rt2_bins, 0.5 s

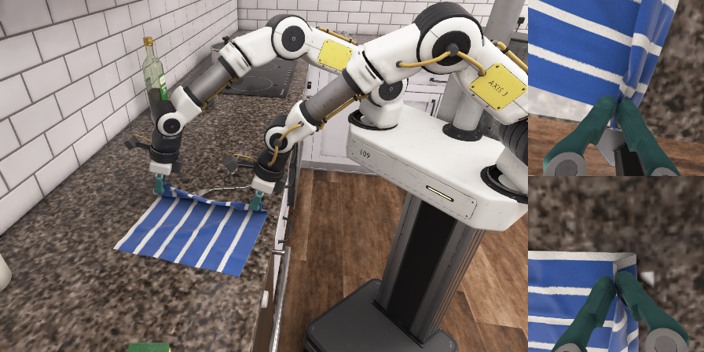R 594 -384 55, 20 -15 -97, -57 -82 1, 2. L 437 -187 60, 20 -21 -96, -73 -68 0, 2. Camera 785 332 557, -48 -67 -56, -81 58 0

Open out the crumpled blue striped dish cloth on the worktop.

0 138 136 111 128 128 128 255 141 138 107 128 128 128 255
